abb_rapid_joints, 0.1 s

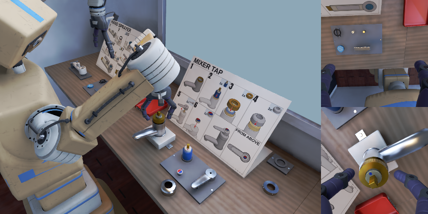R joints 135 23 -118 103 -72 34 20, 398 -212 114, 0 0 -100, -83 56 0, 64, tips 0 -41 145, 0 40 147. L joints 155 1 -126 75 -84 66 -123, 382 148 271, 0 0 -100, 0 -100 0, 126, tips 0 75 146, 0 -74 147. Torso joints 380. Base. Camera -17 -727 677, 50 61 -62, 77 -64 0
T_ROB_R: MoveAbsJ [134.7,22.9,-118.0,102.6,-71.7,33.7,20.2], vmax, fine, tool0;
T_ROB_R: g_MoveTo 64.3;
T_ROB_R: Set_thumb [0.0,-40.7,145.5];
T_ROB_R: Set_index [0.0,40.2,146.5];
T_ROB_L: MoveAbsJ [154.6,0.7,-126.1,75.2,-83.5,66.2,-122.9], vmax, fine, tool0;
T_ROB_L: g_MoveTo 126.1;
T_ROB_L: Set_thumb [0.0,74.6,146.0];
T_ROB_L: Set_index [0.0,-74.1,146.5];
Set_torso [379.7];
Set_base [0.0,0.0,0.0];

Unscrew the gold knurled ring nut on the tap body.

T_ROB_R: MoveAbsJ [134.5,23.0,-117.8,102.5,-72.1,33.7,45.4], vmax, fine, tool0;
T_ROB_R: g_MoveTo 63.9;
T_ROB_R: Set_thumb [0.0,-41.2,145.4];
T_ROB_R: Set_index [0.0,40.3,146.8];
T_ROB_L: MoveAbsJ [154.5,0.8,-125.9,75.3,-83.5,66.1,-122.8], vmax, fine, tool0;
Set_base [0.2,0.2,0.0];
